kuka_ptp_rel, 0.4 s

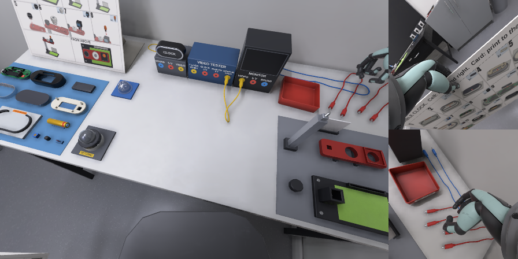R joints 60 79 -37 64 124 -101 31, 541 -500 901, -42 15 -90, 91 4 -42, 11, tips 14 23 91, 14 56 92, 5 37 62. L joints -62 12 52 105 60 -49 48, -127 631 733, -1 -1 -100, -1 -100 1, 0, tips 12 -38 103, 16 -47 104, 2 -48 105. Torso joints 173. Base. Head 0 49. Camera 178 0 1270, 48 0 -88, 0 -100 0

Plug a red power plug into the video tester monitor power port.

R: PTP_REL {A1 -13.01, A2 -5.79, A3 18.64, A4 -9.42, A5 3.41, A6 1.59, A7 -37.92}
R: GRIP(11.4)
L: PTP_REL {A1 0.31, A2 -0.06, A3 -0.09, A4 -0.16, A5 -0.50, A6 -0.07, A7 0.07}
SET_torso({t1 2.3})
